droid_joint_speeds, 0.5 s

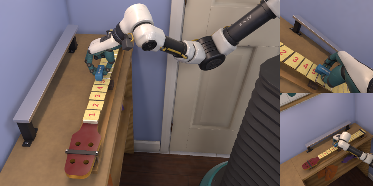R joints 29 25 100 1 -88 32, 550 -428 64, 11 -7 -99, 82 -56 13, 17, tips 15 30 124, 25 62 125, 7 62 125, -10 43 56, -22 42 51. Torso joints 317. Base. Camera 800 279 617, -37 -65 -66, -87 50 0

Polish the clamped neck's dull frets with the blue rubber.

[-0.13, -0.01, 0.22, -0.02, -0.11, 0.05, 0.98, 0.000, 0.000, 0.000, 0.000, 0.000, 0.000, 0.000, 0.000, 0.000, 0.000, 0.000, 0.000, 0.000, 0.000, 0.000, 0.000, 0.000, 0.000, 0.000]
